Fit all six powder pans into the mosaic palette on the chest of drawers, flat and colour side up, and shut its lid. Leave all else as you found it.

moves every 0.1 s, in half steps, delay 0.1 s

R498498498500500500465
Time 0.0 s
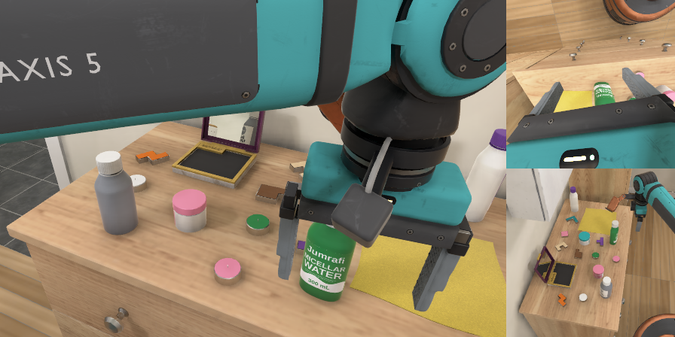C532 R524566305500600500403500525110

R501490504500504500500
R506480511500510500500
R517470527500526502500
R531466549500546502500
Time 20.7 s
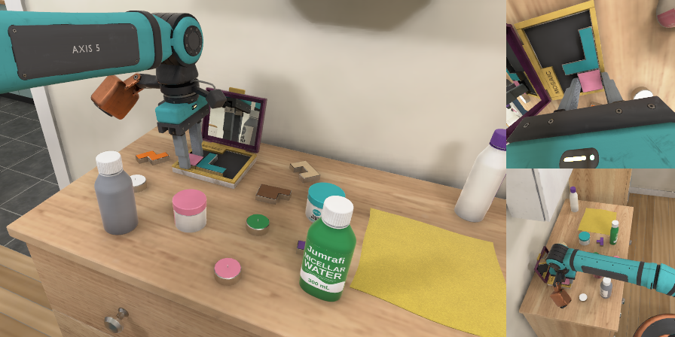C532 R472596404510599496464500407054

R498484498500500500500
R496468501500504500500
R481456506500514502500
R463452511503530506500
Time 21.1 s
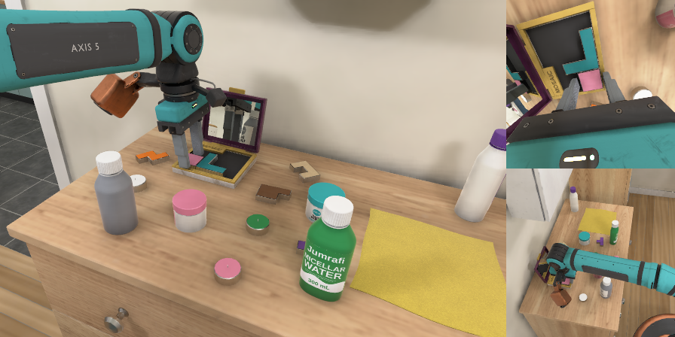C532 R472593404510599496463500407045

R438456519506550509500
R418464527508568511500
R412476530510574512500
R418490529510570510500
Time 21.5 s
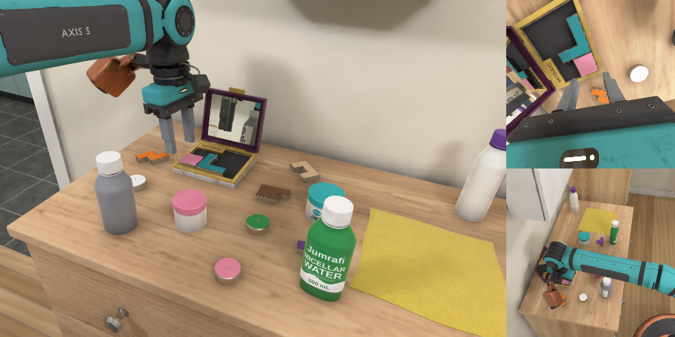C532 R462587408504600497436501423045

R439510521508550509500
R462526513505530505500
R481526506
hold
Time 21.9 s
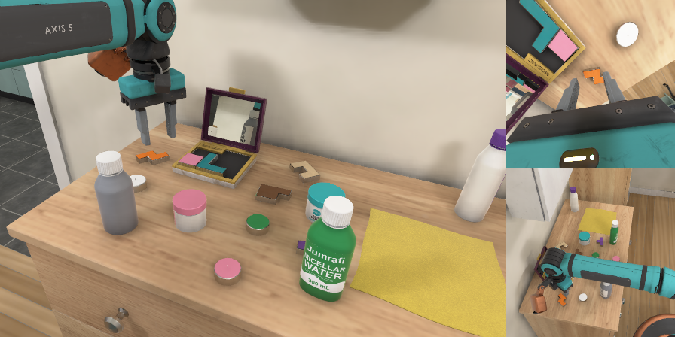C532 R454589410501600500421500439045

hold
hold
hold
hold
hold
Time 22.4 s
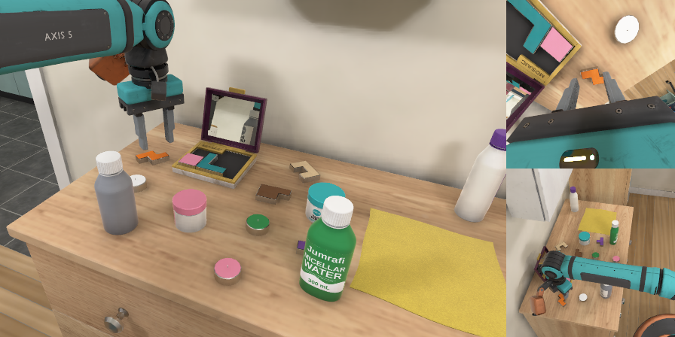C532 R454590411500600500420500439045

R500512498500500500510
R502524498
R502538500
R502542500
R500540500
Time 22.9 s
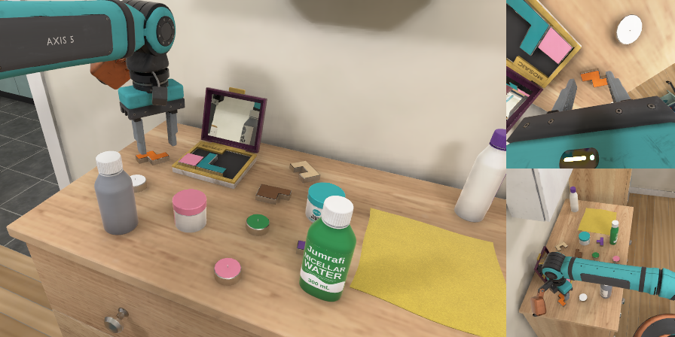C532 R454594411500600500420500440055

R500534498
hold
R500510498
hold
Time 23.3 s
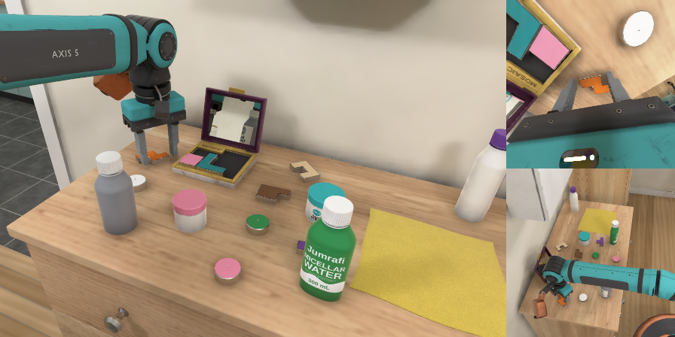C532 R454599411500600500420500440055

R498500498
hold
hold
R498498498500500500478
hold
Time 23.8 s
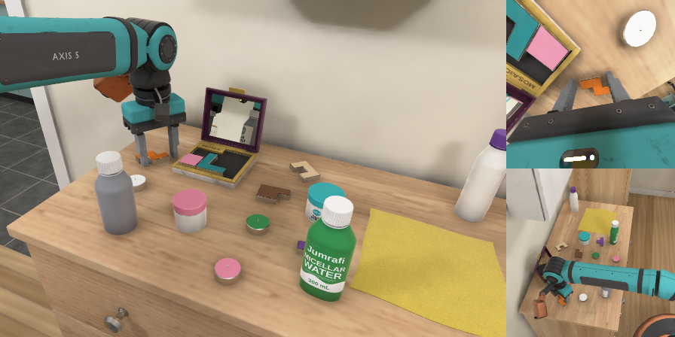C532 R454600411500600500420500440055

hold
hold
R500494498
R500482498
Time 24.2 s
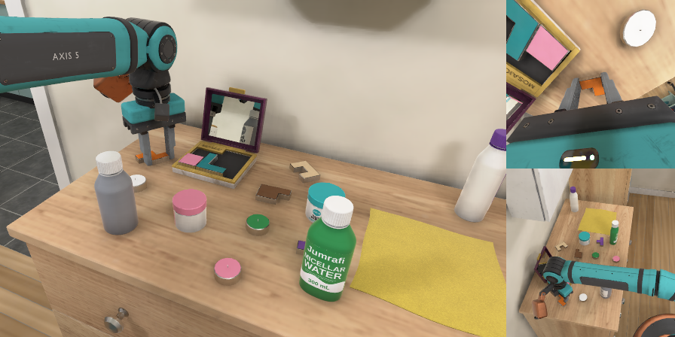C532 R454600411500600500420500440039

R500470498
R500458498
R500458498
R500466498
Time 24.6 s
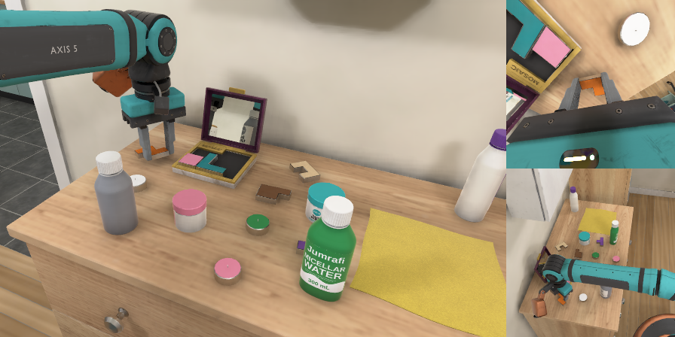C532 R454594411500600500420500440039

hold
R498490498
hold
hold
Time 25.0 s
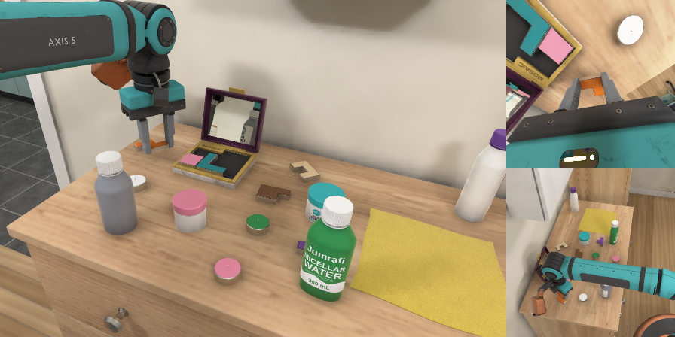C532 R454593411500600500420500440039

hold
R508486497500496500500
R522474496500492500500
R550468493500480500500
R581468489500468500500
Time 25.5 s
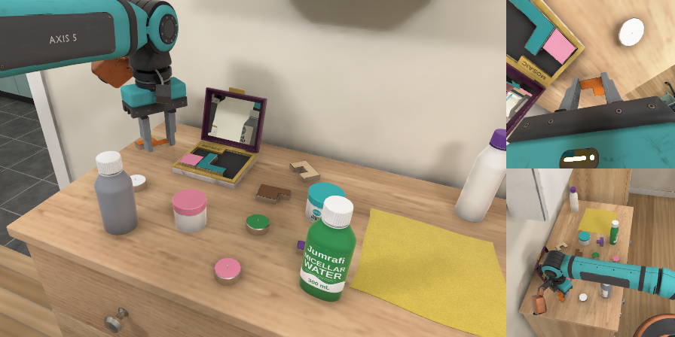C532 R458590410500600500424500435039

R613474486500454500500
R635480482500446500500
R643486480500442500500
R639494481498444498500
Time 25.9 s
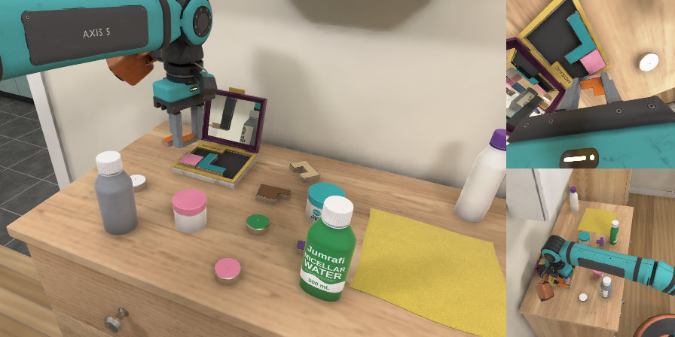C532 R475587409499600501442500419039

R617504483500452498500
R589518486500464498500
R555526490500478498500
R528530495
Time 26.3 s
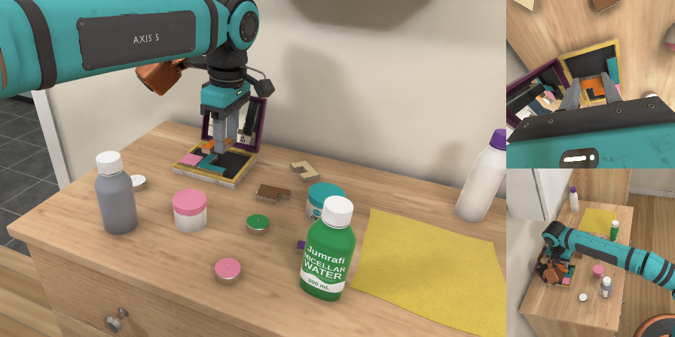C532 R491589407499600500461500408039

R510522498
hold
hold
hold
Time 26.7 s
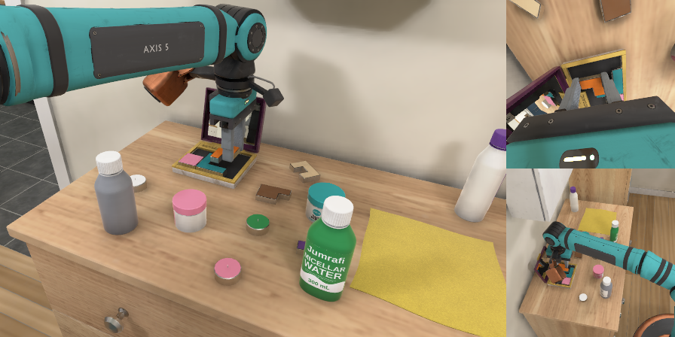C532 R493592407500600500463500407039

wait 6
R496498499
R496500499500498500500
R496504499
R496508499
R498512498
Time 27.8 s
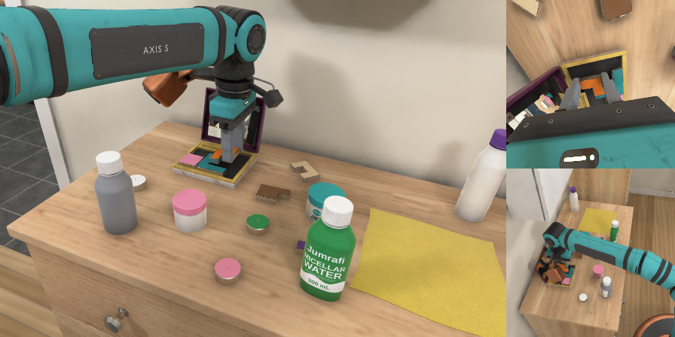C532 R493593407500600500463500407039

R498514498
R498514498
R498514498
hold
